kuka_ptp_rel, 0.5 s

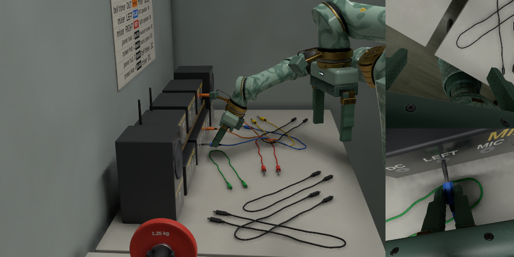R joints 73 81 -72 107 78 -72 74, 535 -483 48, 47 -17 -87, -34 -94 0, 12. L joints 147 43 -111 102 161 -115 93, 471 213 302, 0 0 -100, 0 -100 0, 110. Torso joints 232. Base. Camera 934 1148 622, -19 -94 -30, -98 21 -4

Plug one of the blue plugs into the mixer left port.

R: PTP_REL {A1 0.38, A2 -1.67, A3 0.43, A4 -2.96, A5 0.71, A6 -0.08, A7 -1.82}
R: GRIP(0.0)
